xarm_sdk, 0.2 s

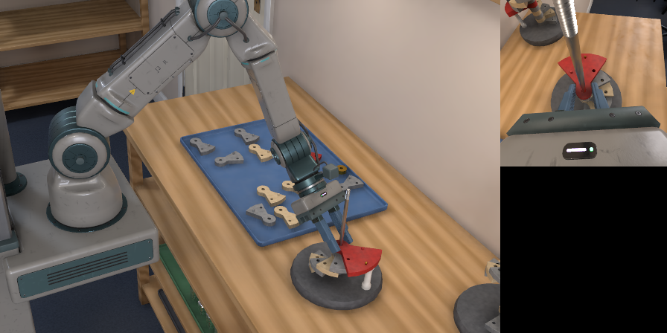R 514 -274 98, 20 -68 -70, -96 -28 0, 31. Base. Camera -186 -1152 1024, 40 73 -56, 89 -46 3
arm.set_servo_cartesian([514.2, -274.3, 98.4, 180.0, -45.2, -74.0])
arm.set_gripper_position(236)
base.move(0.0, 0.0, 0.0)

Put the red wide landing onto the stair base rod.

arm.set_servo_cartesian([514.2, -274.3, 96.4, 179.9, -45.1, -73.9])
arm.set_gripper_position(160)
